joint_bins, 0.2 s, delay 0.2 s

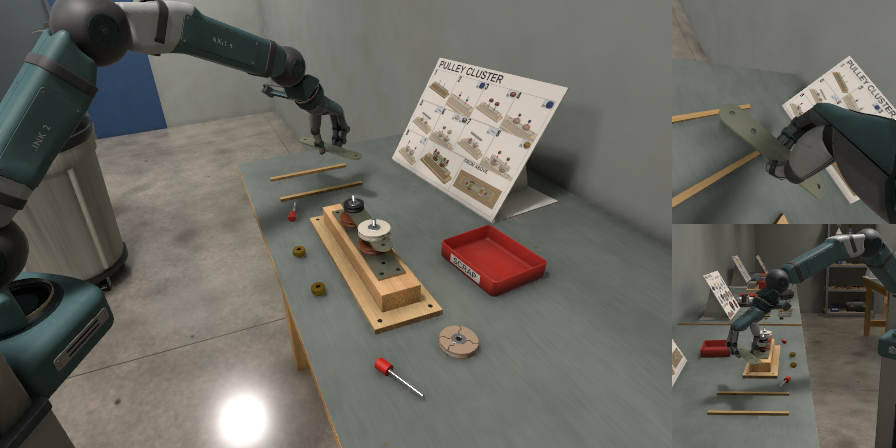R joints 33 38 77 28 1, 649 -361 129, 1 1 -100, 83 -56 1, 28, tips 16 25 124, 21 68 125, 5 69 125. Torso joints 580. Base. Camera -323 -593 505, 84 20 -51, 19 -98 -7

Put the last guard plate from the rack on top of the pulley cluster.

137 115 142 126 128 37 128 128 128 128 128 128 127 128 127 128 128 128 128
